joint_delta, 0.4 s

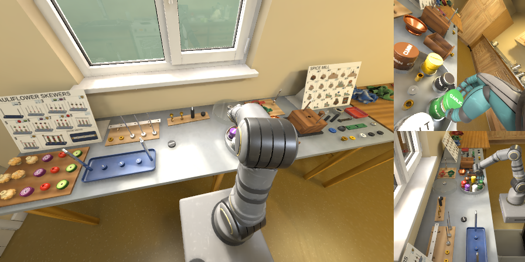R joints -11 9 -30 120 -36 65 120, 337 -200 90, 0 0 -100, -49 -87 0, 38, tips 13 13 105, 18 64 105, 3 63 105. Torso joints 447. Base. Camera 16 143 636, 64 -13 -75, -20 -98 0

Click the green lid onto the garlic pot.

R500512502507501485511485t502525494i499483496m501491497
